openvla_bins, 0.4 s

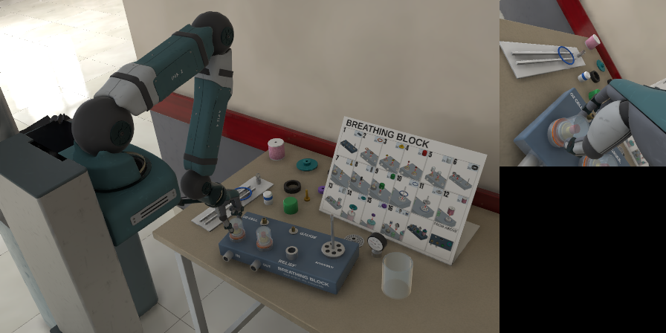R -41 157 1416, 27 84 46, 42 -54 73, 22, tips 15 19 124, 15 70 126, 6 43 67. Base. Camera 996, -12 -83 -54

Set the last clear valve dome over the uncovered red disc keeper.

128 128 128 128 128 128 62 127 123 128 128 133 129 128 128 128 128 128 128
